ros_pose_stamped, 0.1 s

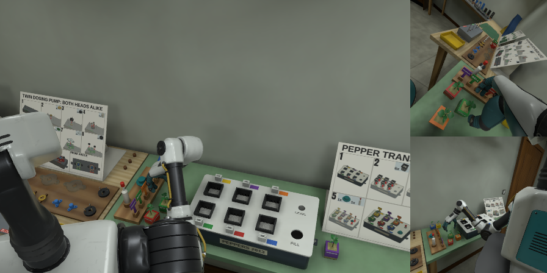R 497 -148 106, 0 0 -100, 44 90 0, 53, tips 15 13 124, 24 81 125, 6 81 125, -10 41 66, -21 39 59. Base. Camera -351 -224 997, 78 -7 -63, -14 -99 -6
pose: {position: {x: 0.4975, y: -0.1476, z: 0.1065}, orientation: {x: -0.224, y: -0.975, z: 0.000, w: 0.000}}
gripper: {position: 0.0528}
thumb: {thumb_x: 0.0148, thumb_y: 0.0128, thumb_z: 0.1244}
index: {index_x: 0.0239, index_y: 0.0807, index_z: 0.1253}
middle: {middle_x: 0.0062, middle_y: 0.0805, middle_z: 0.1250}
ring: {ring_x: -0.0100, ring_y: 0.0406, ring_z: 0.0663}
little: {little_x: -0.0214, little_y: 0.0387, little_z: 0.0594}
base: {forward: 0.0000, left: 0.0000, turn_left: 0.000}

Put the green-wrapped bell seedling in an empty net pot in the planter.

pose: {position: {x: 0.4976, y: -0.1467, z: 0.0867}, orientation: {x: -0.211, y: -0.977, z: 0.000, w: 0.001}}
thumb: {thumb_x: 0.0145, thumb_y: 0.0127, thumb_z: 0.1244}
index: {index_x: 0.0239, index_y: 0.0811, index_z: 0.1253}
middle: {middle_x: 0.0062, middle_y: 0.0801, middle_z: 0.1250}
ring: {ring_x: -0.0100, ring_y: 0.0409, ring_z: 0.0663}
little: {little_x: -0.0211, little_y: 0.0386, little_z: 0.0593}
base: {forward: 0.0001, left: 0.0001, turn_left: 0.000}
